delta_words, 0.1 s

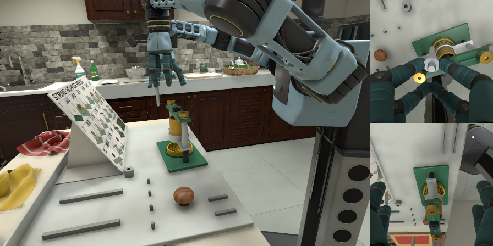R -78 136 853, 5 97 -25, 98 0 21, 112, tips 18 -66 131, 19 66 131, -19 66 131, -19 -66 131. L -70 95 639, 0 100 -1, 5 1 100, 14, tips 19 15 131, 19 -15 131, -19 -7 131, -19 4 131. Base. Camera 377, -1 34 94, 100 4 0

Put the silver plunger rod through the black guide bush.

R right 0 tipaway 0t500500500i500500500m500500500r500500500 L right 32 away 25 tipaway 0 close 14t500488495i500519492m500518491r500482490
